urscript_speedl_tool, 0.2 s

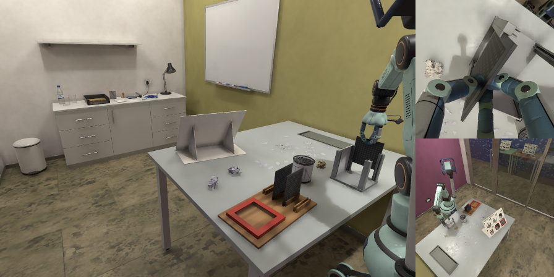R 771 401 1020, 0 100 0, -84 -1 -54, 0, tips 0 -9 146, 5 4 145, -4 4 146. Base. Camera 594, 0 36 93, 100 -1 0

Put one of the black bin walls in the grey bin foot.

speedl(in_tool([0.000, 0.001, 0.087, 0.00, 0.00, 0.00]), a=5)
rq_move(180)
set_thumb([0.000, 0.000, 0.000])
set_index([0.000, 0.000, 0.000])
set_middle([0.000, 0.000, 0.000])
set_base([0.000, 0.000, 0.00])
